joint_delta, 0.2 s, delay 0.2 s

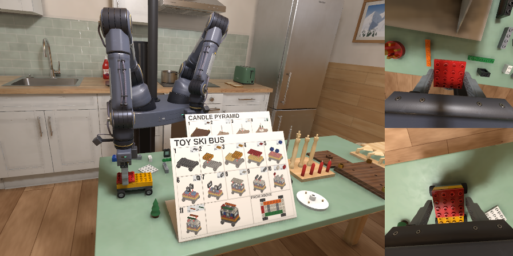R joints 21 44 -20 109 -9 18 94, 367 -403 826, 0 1 -100, -87 49 0, 71. L joints -32 52 2 119 -43 27 54, 321 1 891, 0 0 -100, -36 -93 0, 63. Torso joints 595. Base. Camera 1043 -766 1298, -65 68 -34, 70 71 6

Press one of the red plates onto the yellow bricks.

R480481488504500520506500 L500500500500500500500490 B500500500
